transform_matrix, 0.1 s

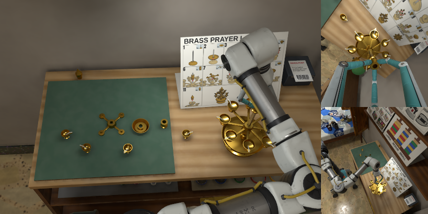R 481 -612 262, 2 -25 -97, 23 -94 25, 20, tips 0 -16 198, 14 7 198, -15 9 199. Base. Camera -124 -221 1183, 55 -6 -83, -7 -100 3
matrix: 0.973 0.228 0.022 0.481 0.226 -0.942 -0.248 -0.612 -0.035 0.246 -0.969 0.262; gripper: 0.020; thumb: 0.000 -0.016 0.198; index: 0.014 0.007 0.198; middle: -0.015 0.009 0.199
base: 0.000 0.000 0.000

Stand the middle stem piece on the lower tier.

matrix: 0.973 0.228 0.023 0.480 0.227 -0.942 -0.248 -0.612 -0.035 0.246 -0.969 0.233; gripper: 0.005; thumb: 0.000 -0.005 0.195; index: -0.005 0.000 0.190; middle: 0.005 -0.003 0.191
